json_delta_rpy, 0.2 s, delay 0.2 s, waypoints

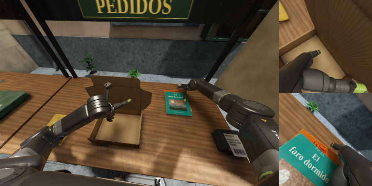R 667 -288 862, -11 -1 -99, 99 11 -11, 96, tips 15 -37 106, 26 136 105, 4 142 112, -16 136 107, -35 120 90. L 363 133 988, 30 -66 -69, -26 -75 60, 96, tips 80 10 104, 25 -136 106, 4 -142 112, -16 -136 107, -35 -119 90. Base. Camera 82 9 1463, 69 8 -72, 11 -99 0

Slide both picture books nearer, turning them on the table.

{"right": {"position": {"x": -6.0, "y": -0.7, "z": 4.0}, "rotation": {"roll": 0.0, "pitch": -0.5, "yaw": -0.5}, "thumb": {"thumb_x": 0.5, "thumb_y": 1.0, "thumb_z": 1.0}, "index": {"index_x": 0.1, "index_y": 0.7, "index_z": -0.7}, "middle": {"middle_x": -0.7, "middle_y": -0.4, "middle_z": 0.4}, "ring": {"ring_x": 0.0, "ring_y": 0.6, "ring_z": -0.7}, "little": {"little_x": -0.9, "little_y": 0.0, "little_z": -0.4}}, "left": {"position": {"x": -7.9, "y": -0.9, "z": 2.0}, "rotation": {"roll": 0.0, "pitch": -0.5, "yaw": 0.0}, "thumb": {"thumb_x": -0.1, "thumb_y": 0.1, "thumb_z": 0.1}, "index": {"index_x": -0.1, "index_y": -1.7, "index_z": -2.2}, "middle": {"middle_x": 0.1, "middle_y": 0.6, "middle_z": 0.5}, "ring": {"ring_x": 0.1, "ring_y": 0.6, "ring_z": 0.5}, "little": {"little_x": 0.1, "little_y": -0.5, "little_z": -0.5}}, "base": {"forward": 21.1, "left": 0.0, "turn_left": 0.0}}
